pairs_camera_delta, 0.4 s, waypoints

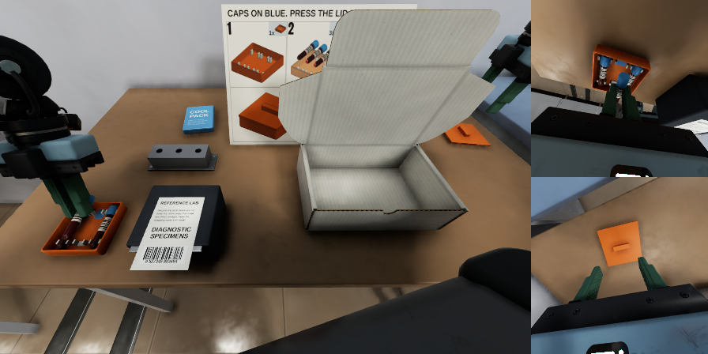R 543 -190 486, 0 64 77, -13 76 -64, 64. L -320 54 336, 3 91 42, 100 -6 6, 10. Base. Head -15 50. Camera 1151, 0 -64 -77

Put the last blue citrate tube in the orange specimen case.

R: position x=+0 y=+0 z=+0 | L: position x=-6 y=+4 z=+3 rotation rx=+0.3 ry=+3.4 rz=+3.4 grip=-10 | base forward=+0 left=+0 turn_left=+0.0 | head pan=-0.2 tilt=-0.1
